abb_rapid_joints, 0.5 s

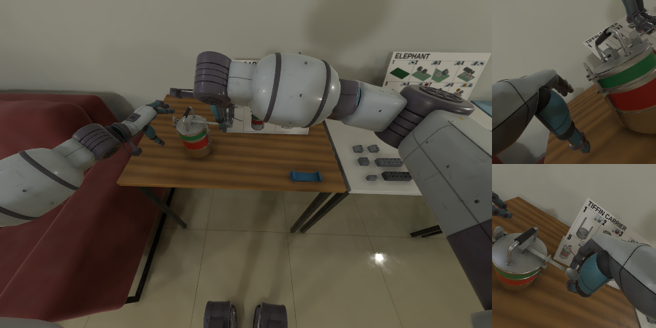R joints 109 21 -82 112 42 -98 89, 693 103 164, 3 1 -100, 100 -8 3, 26, tips 21 35 153, 30 82 154, 5 79 154. L joints 38 66 -18 115 27 -23 39, 745 370 94, 55 -16 -82, -79 22 -57, 119, tips 22 14 151, 29 -128 154, 5 -130 155. Torso joints 379. Base. Head 3 54. Camera 226 4 560, 59 3 -81, 5 -100 0
T_ROB_R: MoveAbsJ [109.1,21.0,-82.0,112.3,41.5,-98.0,89.2], vmax, fine, tool0;
T_ROB_R: g_MoveTo 25.6;
T_ROB_R: Set_thumb [21.0,34.9,152.9];
T_ROB_R: Set_index [29.5,82.5,154.2];
T_ROB_R: Set_middle [5.4,79.5,154.3];
T_ROB_L: MoveAbsJ [37.5,66.2,-18.3,115.0,27.0,-22.9,39.5], vmax, fine, tool0;
T_ROB_L: g_MoveTo 119.0;
T_ROB_L: Set_thumb [21.6,14.2,151.3];
T_ROB_L: Set_index [29.5,-128.3,154.0];
T_ROB_L: Set_middle [5.3,-130.4,154.6];
Set_torso [379.4];
Set_base [0.0,0.0,0.0];
Set_head [2.9,54.0];

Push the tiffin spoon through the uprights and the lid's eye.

T_ROB_R: MoveAbsJ [109.2,20.0,-81.9,111.5,41.5,-98.3,89.2], vmax, fine, tool0;
T_ROB_R: g_MoveTo 10.8;
T_ROB_R: Set_thumb [22.0,41.9,151.9];
T_ROB_R: Set_index [29.5,77.5,153.2];
T_ROB_R: Set_middle [6.4,77.7,153.5];
T_ROB_L: Set_thumb [21.6,13.9,151.4];
T_ROB_L: Set_index [29.5,-130.2,154.0];
T_ROB_L: Set_middle [5.4,-130.6,154.6];
Set_base [0.1,0.0,0.0];
